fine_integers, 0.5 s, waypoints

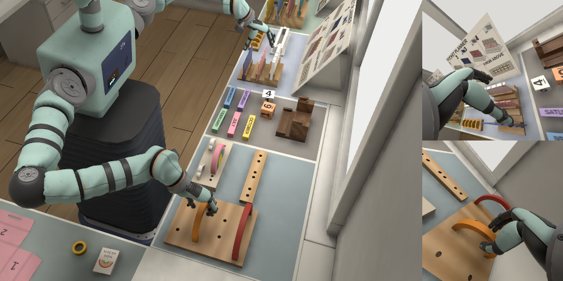R 498 -321 97, 0 1 -100, 100 1 0, 33, tips 13 17 104, 18 63 105, 3 63 105. L 489 319 197, 0 0 -100, -85 -52 0, 81, tips 13 10 103, 18 -89 104, 3 -90 105. Base. Camera 710 -839 1016, -22 62 -75, 95 32 -1
49759,-32063,9668,-22110,-22260,-49,3338,1319,1683,10395,1786,6259,10493,348,6304,10533,48872,31938,19693,27389,-15366,16,8060,1271,1033,10331,1783,-8906,10425,340,-8956,10524,0,0,0

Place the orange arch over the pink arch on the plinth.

49763,-32065,9677,-22112,-22259,-44,1057,1444,3160,10277,1880,5301,10427,316,5265,10358,48866,31926,19696,27380,-15360,22,8060,1271,1033,10331,1783,-8906,10425,340,-8956,10524,11,4,3
